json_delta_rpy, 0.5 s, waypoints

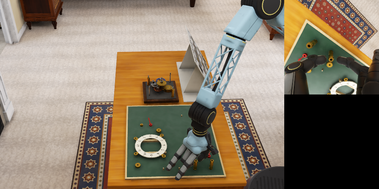R 596 352 56, 1 2 -100, 68 73 2, 28, tips 0 -27 158, 30 124 157, 0 25 160, -30 125 157. Camera 600 1388 1205, 17 -78 -61, -98 -21 -1

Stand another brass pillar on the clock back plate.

{"arm": {"position": {"x": 0.1, "y": 0.2, "z": -11.4}, "rotation": {"roll": 0.0, "pitch": -0.2, "yaw": 0.0}, "thumb": {"thumb_x": 0.0, "thumb_y": 0.1, "thumb_z": 0.0}, "middle": {"middle_x": 0.0, "middle_y": -0.3, "middle_z": -0.1}, "ring": {"ring_x": 0.0, "ring_y": 0.3, "ring_z": 0.1}}}
